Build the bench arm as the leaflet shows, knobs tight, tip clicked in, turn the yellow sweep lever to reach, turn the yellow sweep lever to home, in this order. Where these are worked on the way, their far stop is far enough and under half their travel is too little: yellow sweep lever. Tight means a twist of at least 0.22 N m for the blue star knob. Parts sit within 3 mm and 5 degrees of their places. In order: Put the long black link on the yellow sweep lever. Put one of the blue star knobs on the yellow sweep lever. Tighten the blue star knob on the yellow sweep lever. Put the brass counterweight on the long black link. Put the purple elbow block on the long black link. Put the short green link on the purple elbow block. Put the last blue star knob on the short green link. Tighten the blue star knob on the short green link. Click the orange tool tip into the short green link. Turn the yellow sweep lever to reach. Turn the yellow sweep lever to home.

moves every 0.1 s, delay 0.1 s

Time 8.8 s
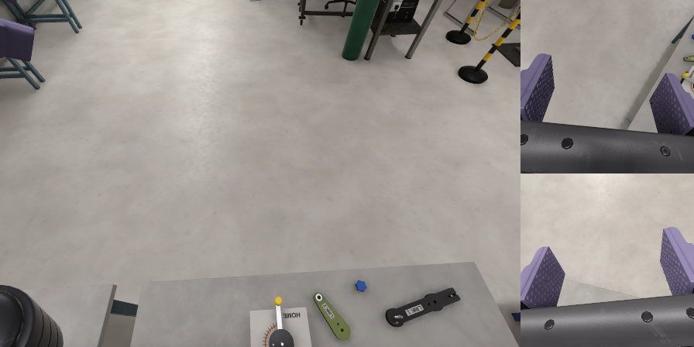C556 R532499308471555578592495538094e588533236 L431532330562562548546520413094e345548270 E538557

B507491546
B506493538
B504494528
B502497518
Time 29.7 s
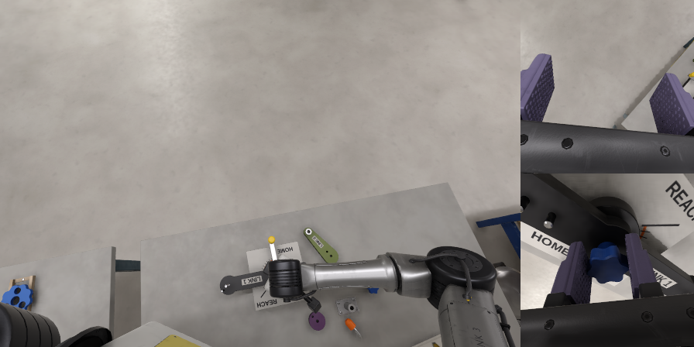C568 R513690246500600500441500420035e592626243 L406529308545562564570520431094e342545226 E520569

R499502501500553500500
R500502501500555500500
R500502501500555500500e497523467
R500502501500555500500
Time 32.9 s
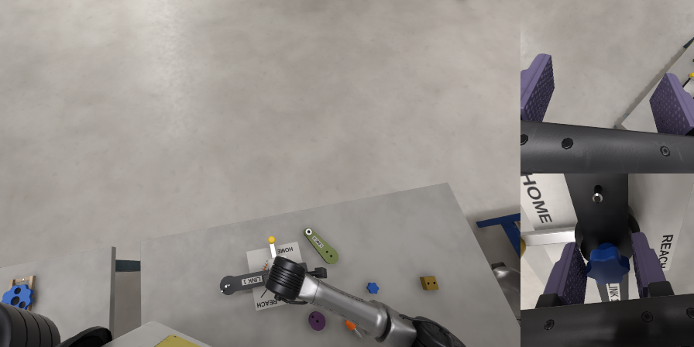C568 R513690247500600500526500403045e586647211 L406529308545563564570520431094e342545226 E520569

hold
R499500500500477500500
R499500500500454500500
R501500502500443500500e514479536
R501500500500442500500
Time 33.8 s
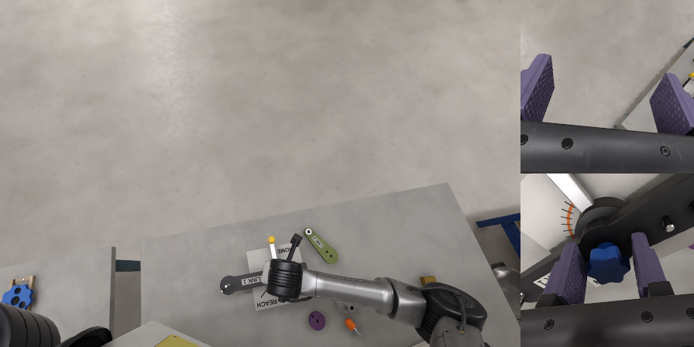C568 R512690247500600500600500494045e592633234 L406529308545563564570520431094e342545226 E520569

R500499501500443501500
R499500500499443500500
R500500500499443500500e494473534
R500500500500443500500
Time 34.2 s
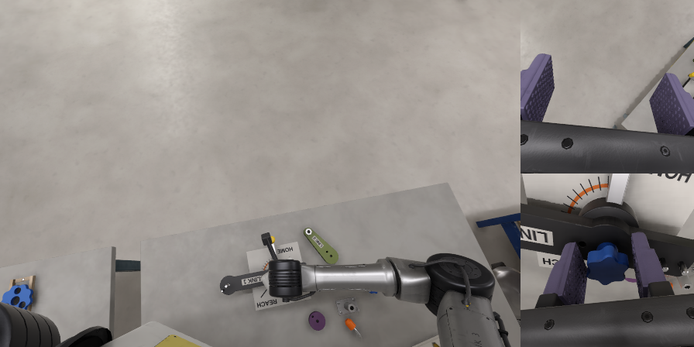C568 R513690247500600500564500577045e591622248 L406529308545563564570520431094e342545226 E520569

R500499500500444500500
R500500499499444500500e486470532
R500500500499443500500
R501500501500443500500e490482518
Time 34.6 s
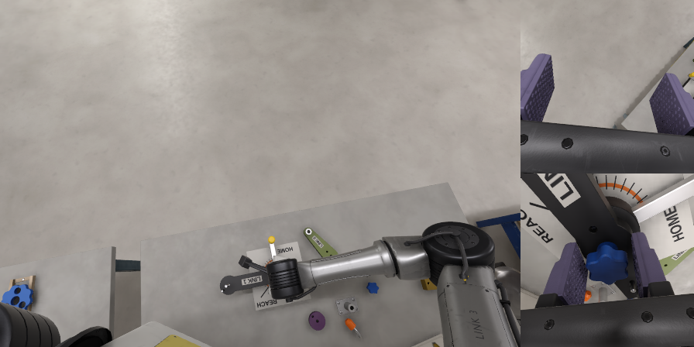C568 R513690247500600500497500600045e586610261 L406529308545563564570520431094e342545226 E520569

R500500500500443500500e497495505
R500500499499443500500e501500500
R500499501500442500500e500500500
R500500501500443500500e500500500
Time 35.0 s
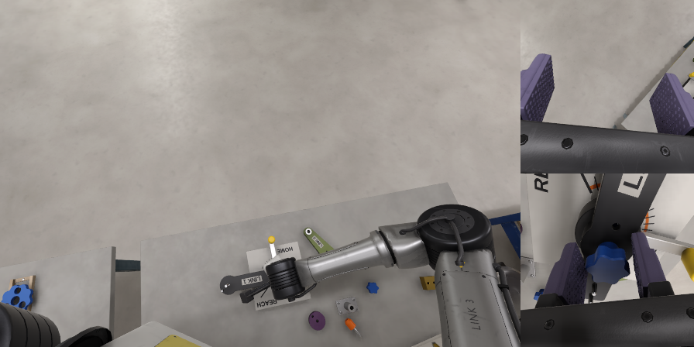C568 R513690247500600500424500565045e585609262 L406529308545563564570520431094e342545226 E520569

R500500500500443500500e500500500
R500500500500443500500e500500500
R500500500500443500500e500500500
R500500500500443500500e500499500
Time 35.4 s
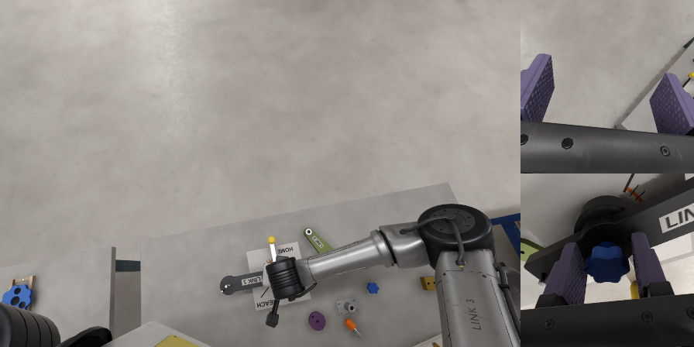C568 R513690247500600500401500488045e585608262 L406529308545563564570520431094e342545226 E520569

R500500500500443500500e499500500
R500500500500446500500e499498502
R500500500500466500500
R500500500500487500500
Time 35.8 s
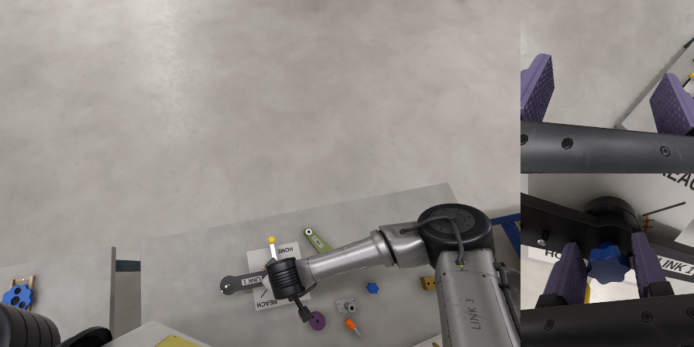C568 R513690247500600500438500422045e584608263 L406529308545563564570520431094e342545226 E520569

R500500500500498500500
R500500499500500500480
hold
hold
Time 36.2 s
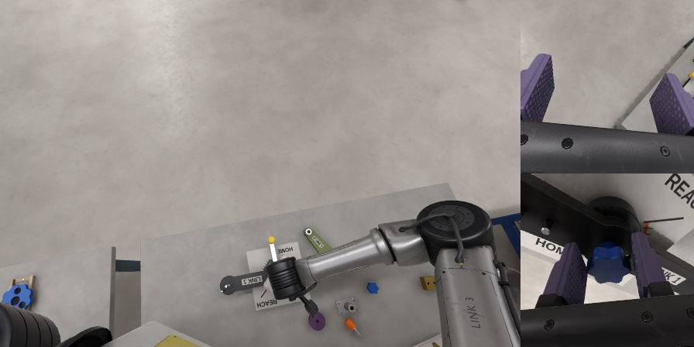C568 R513690247500600500441500419045e584607264 L406529308545563564570520431094e342545226 E520569

hold
hold
hold
R500500501500504500500
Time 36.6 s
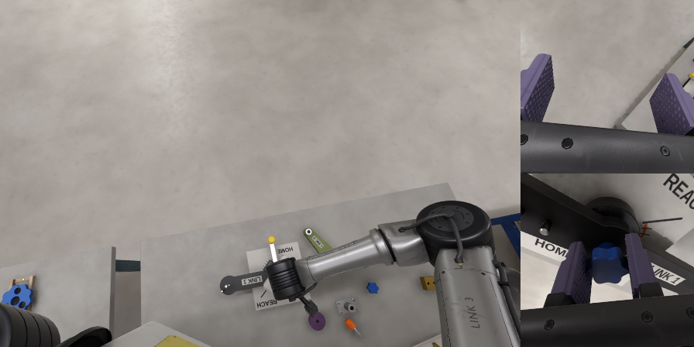C568 R513690247500600500441500419034e584607264 L406529308545563564570520431094e342545226 E520569

R500500501500523500500
R500500501500544500500
R500500501500556500500e518531467
R500500501500558500500
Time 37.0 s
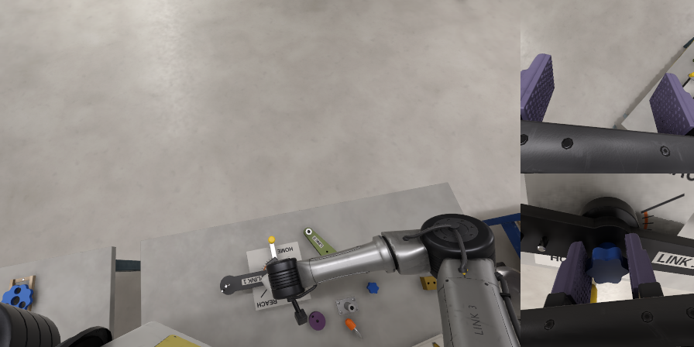C568 R513690247500600500409500459034e589616255 L406529308545563564570520431094e342545226 E520569

R500500501500558500500
R500500501500558500500
R500500501500557500500
R500500501500557500500
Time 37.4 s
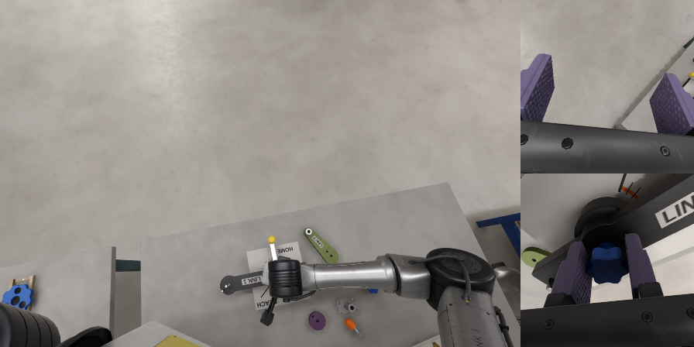C568 R513690247500600500409500541034e592627241 L406529308545563564570520431094e342545226 E520569

R500500501500558500500
R500500501500557500500
R500500501500557500500
R500499501500557500500
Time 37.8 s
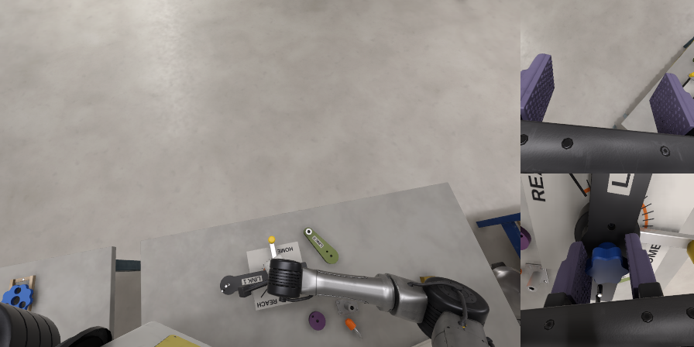C568 R513690247500600500469500595034e592637228 L406529308545563564570520431094e342545226 E520569

R500499501500558500500
R500499501500558500500
R501499501500557500500e492514475
R501499500500557500500e496506489
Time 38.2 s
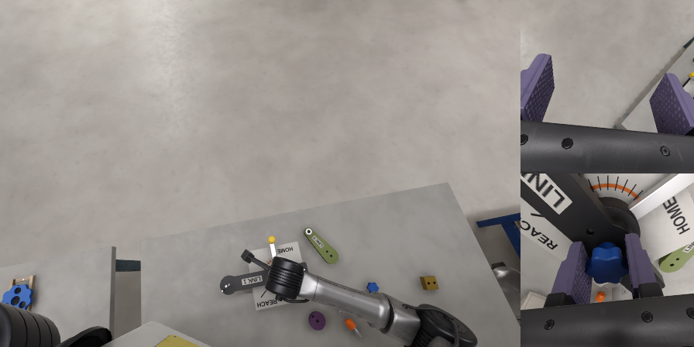C568 R513690247500600500550500587034e588645215 L406529308545563564570520431094e342545226 E520569

R501499500500558500500e499501498
R501499500500557500500e500500500
R500499500500557500500e500499500
R500499500500557500500e500499501
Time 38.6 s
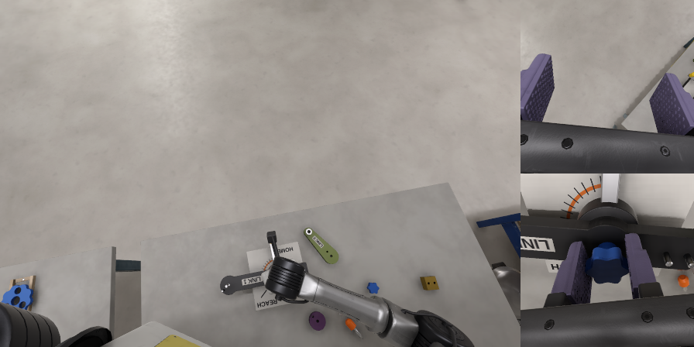C568 R513691247500600500599500511034e588645214 L406529308545563564570520431094e342545226 E520569

R500499500500557500500e500500501
R500499500500558500500e500500501
R500499500500558500500e500500500
R500499500500558500500e500500500
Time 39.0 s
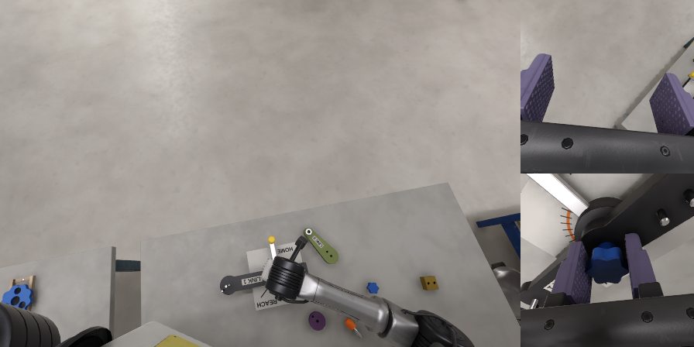C568 R513690247500600500581500442034e588645214 L406529308545563564570520431094e342545226 E520569

R500499500500557500500e498502497
R500499500500558500500e494506489
R500499500500558500500
R500499501500554500515
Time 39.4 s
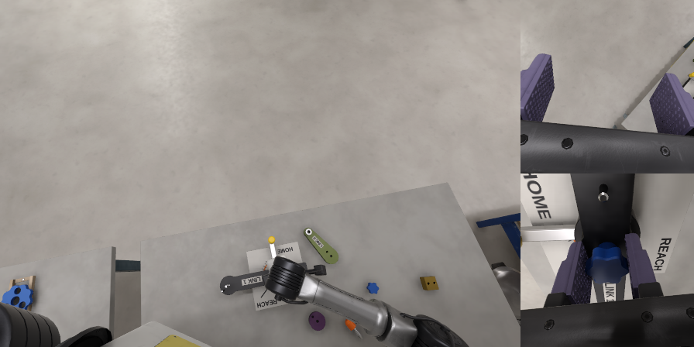C568 R513690247500600500512500401034e585648209 L406529308545563564570520431094e342545226 E520569

R500499501500534500511
R500499501500513500500
hold
hold
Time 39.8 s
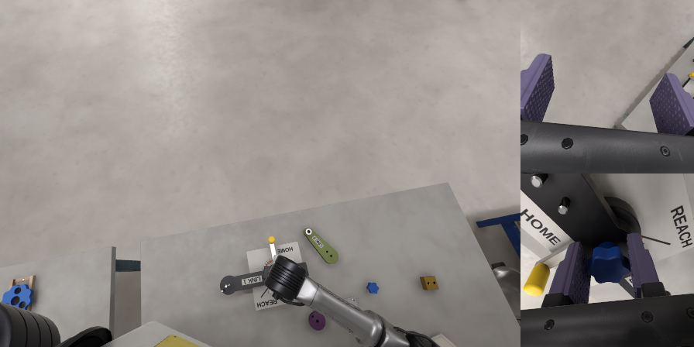C568 R513690247500600500480500402045e582651203 L406529308545562564570520431094e342545226 E520569

R500500499
hold
hold
R500500500500477500500e509492516
R500500500500455500500
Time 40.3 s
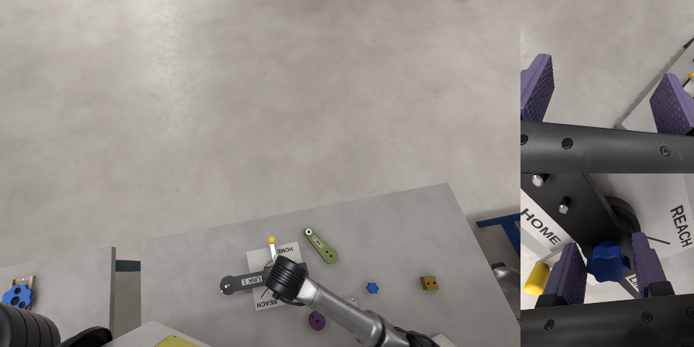C568 R513690247500600500484500401045e583649205 L406529308545563564570520431094e342545226 E520569

R501500502500444499500
R500500500500443500500e515482535
R500500500500444500500
R501499500500444500500
